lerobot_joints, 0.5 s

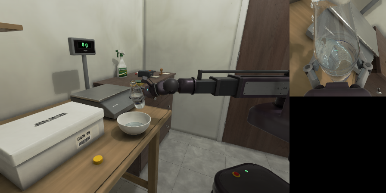R joints -74 75 75 -46 -30 7, 333 752 128, 58 74 -34, 72 -27 63, 60. Torso joints 456. Camera -379 932 358, 90 -29 -31, -31 -95 1
{"j1.pos": -74.3, "j2.pos": 75.3, "j3.pos": 75.3, "j4.pos": -46.0, "j5.pos": -29.5, "j6.pos": 7.4, "grip.pos": 86, "t1.pos": 455.5}

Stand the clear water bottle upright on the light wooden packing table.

{"j1.pos": -73.1, "j2.pos": 70.4, "j3.pos": 70.4, "j4.pos": -43.9, "j5.pos": -28.5, "j6.pos": 31.4, "grip.pos": 72, "t1.pos": 454.8}
